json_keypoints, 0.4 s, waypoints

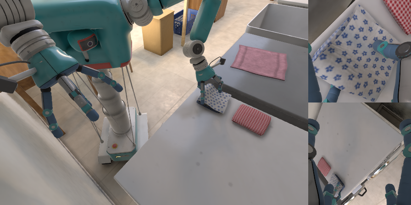R 557 165 327, 40 44 -80, -70 -42 -58, 126, tips 0 -73 123, 73 0 123, 0 73 124, -73 0 123. L 279 572 42, 38 43 -82, 54 61 58, 53, tips 0 33 123, 94 0 111, 0 -33 122, -94 0 111. Camera 768 296 572, -65 1 -76, 8 100 -6
{"right": {"points": [509.2, 111.5, 423.7, 608.1, 195.3, 369.6, 505.6, 134.4, 285.1], "thumb": [0.0, -72.9, 122.8], "index": [72.6, 0.0, 123.0], "middle": [0.0, 72.7, 123.6], "ring": [-72.6, 0.0, 123.0]}, "left": {"points": [233.2, 520.0, 140.0, 299.0, 594.2, 63.1, 259.3, 549.5, 20.9], "thumb": [0.0, 33.2, 123.2], "index": [93.8, 0.0, 110.7], "middle": [0.0, -33.3, 121.7], "ring": [-94.0, 0.0, 110.5]}}

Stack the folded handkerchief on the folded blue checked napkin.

{"right": {"points": [509.6, 111.7, 423.6, 608.5, 195.5, 369.4, 506.0, 134.6, 285.0], "thumb": [0.0, -73.4, 123.1], "index": [72.9, 0.0, 123.2], "middle": [0.0, 72.8, 123.7], "ring": [-72.9, 0.0, 123.2]}, "left": {"points": [226.2, 513.6, 144.9, 292.1, 588.3, 65.8, 245.0, 535.2, 21.0], "index": [96.2, 0.0, 108.1], "middle": [0.0, -43.7, 124.1], "ring": [-96.2, 0.0, 108.3]}}
